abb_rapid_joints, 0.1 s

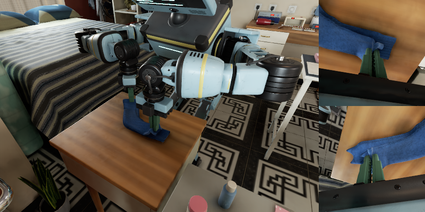R joints 126 19 -84 109 -88 96 -46, 439 -25 199, 0 0 -100, 68 73 0, 4. L joints 136 39 -97 107 97 -87 78, 508 166 197, 0 0 -100, -17 98 0, 3. Torso joints 258. Base. Camera 858 478 620, -63 -52 -58, -64 77 1
T_ROB_R: MoveAbsJ [126.2,18.7,-84.0,109.5,-88.1,95.8,-46.4], vmax, fine, tool0;
T_ROB_R: g_MoveTo 4.3;
T_ROB_L: MoveAbsJ [136.0,38.9,-96.8,107.1,97.0,-87.2,77.5], vmax, fine, tool0;
T_ROB_L: g_MoveTo 3.2;
Set_torso [258.4];
Set_base [0.0,0.0,0.0];

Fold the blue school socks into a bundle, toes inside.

T_ROB_R: MoveAbsJ [125.7,18.6,-84.3,110.2,-88.6,95.5,-45.6], vmax, fine, tool0;
T_ROB_R: g_MoveTo 6.6;
T_ROB_L: MoveAbsJ [136.1,39.2,-97.4,108.1,96.8,-86.7,78.1], vmax, fine, tool0;
T_ROB_L: g_MoveTo 0.0;
Set_torso [255.8];
